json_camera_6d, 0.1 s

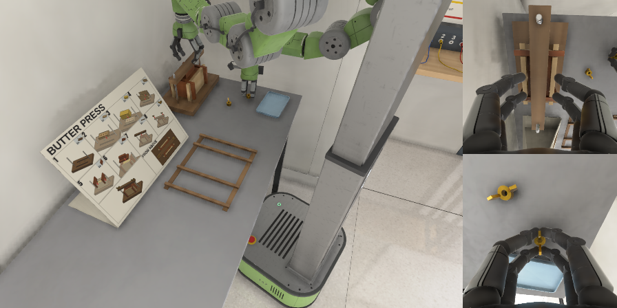R 74 -256 1307, 0 68 73, 18 -72 67, 0, tips 19 -6 145, 18 7 145, -18 7 145, -18 -6 145. L -173 -390 1233, 0 66 76, 93 27 -23, 46, tips 18 30 146, 18 -31 147, -18 -31 146, -18 30 146. Base. Camera 819, 0 -68 -74
{"right": {"position": [0.074, -0.256, 1.307], "rotation": [-0.984, -0.129, 0.121, 0.177, -0.723, 0.667], "gripper": 0.000, "thumb": [0.019, -0.006, 0.145], "index": [0.018, 0.007, 0.145], "middle": [-0.018, 0.007, 0.145], "ring": [-0.018, -0.006, 0.145]}, "left": {"position": [-0.173, -0.390, 1.233], "rotation": [0.358, -0.705, 0.612, 0.934, 0.272, -0.232], "gripper": 0.046, "thumb": [0.018, 0.030, 0.146], "index": [0.018, -0.031, 0.147], "middle": [-0.018, -0.031, 0.146], "ring": [-0.018, 0.030, 0.146]}, "base": [0.000, 0.000, 0.000]}

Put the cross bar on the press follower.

{"right": {"position": [0.073, -0.268, 1.298], "rotation": [-0.984, -0.129, 0.122, 0.178, -0.724, 0.666], "gripper": 0.000, "thumb": [0.019, 0.021, 0.126], "index": [0.018, -0.034, 0.112], "middle": [-0.018, -0.033, 0.114], "ring": [-0.018, 0.034, 0.115]}, "left": {"position": [-0.171, -0.395, 1.209], "rotation": [0.349, -0.704, 0.619, 0.937, 0.257, -0.237], "gripper": 0.046, "thumb": [0.018, 0.031, 0.146], "index": [0.018, -0.032, 0.146], "middle": [-0.018, -0.031, 0.146], "ring": [-0.018, 0.031, 0.146]}, "base": [0.000, 0.000, 0.000]}
